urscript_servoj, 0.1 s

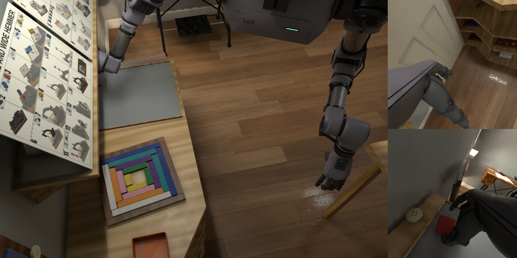R joints -39 50 63 25 -52 153, 26 -782 853, 17 -19 -97, -82 -57 -3, 38, tips 15 10 124, 24 83 125, 5 43 74, -11 40 66, -27 38 60. L joints -32 9 126 6 -80 6, 224 299 915, -38 0 -92, -92 -1 38, 96, tips 15 12 123, 26 -105 124, 5 -106 125, -16 -106 122, -40 -102 103. Torso joints 705. Base. Camera 823 38 1881, -53 -20 -82, -33 95 -3
servoj([-0.6770, 0.8812, 1.0930, 0.4353, -0.9105, 2.6704]) # right
rq_move(155) # right
set_thumb([0.015, 0.010, 0.124]) # right
set_index([0.024, 0.083, 0.125]) # right
set_middle([0.005, 0.043, 0.074]) # right
set_ring([-0.011, 0.040, 0.066]) # right
set_little([-0.027, 0.038, 0.060]) # right
servoj([-0.5534, 0.1530, 2.2009, 0.1040, -1.3921, 0.1021]) # left
rq_move(0) # left
set_thumb([0.015, 0.012, 0.123]) # left
set_index([0.026, -0.105, 0.124]) # left
set_middle([0.005, -0.106, 0.125]) # left
set_ring([-0.016, -0.106, 0.122]) # left
set_little([-0.040, -0.102, 0.103]) # left
set_torso([0.705])
set_base([0.000, 0.000, 0.0000])

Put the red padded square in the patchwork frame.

servoj([-0.5651, 0.8133, 0.9677, 0.3773, -0.8784, 2.6012]) # right
rq_move(154) # right
set_index([0.024, 0.082, 0.125]) # right
set_ring([-0.011, 0.040, 0.065]) # right
set_little([-0.027, 0.038, 0.059]) # right
